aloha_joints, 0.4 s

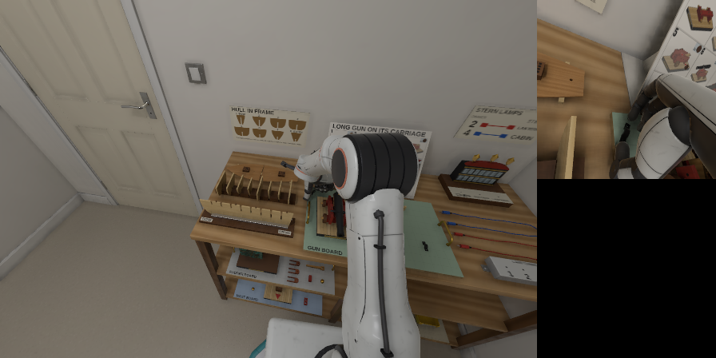R joints -11 35 101 -69 33 87, 722 51 790, 0 0 -100, 84 -54 0, 26, tips 23 34 154, 24 99 156, 9 62 106, -14 57 94, -31 55 85. Torso joints 467. Base. Camera 24 168 1538, 71 9 -70, 13 -99 0
[-0.191, 0.616, 1.770, -1.211, 0.571, 1.518, 0.19, 0.023, 0.034, 0.154, 0.024, 0.099, 0.156, 0.009, 0.062, 0.106, -0.014, 0.057, 0.094, -0.031, 0.055, 0.085, 0.467, 0.000, 0.000, 0.000]

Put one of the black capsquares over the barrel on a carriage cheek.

[-0.190, 0.617, 1.771, -1.215, 0.569, 1.523, 0.12, 0.024, 0.041, 0.154, 0.024, 0.095, 0.156, 0.009, 0.062, 0.106, -0.014, 0.057, 0.094, -0.030, 0.056, 0.085, 0.467, 0.000, 0.000, 0.000]
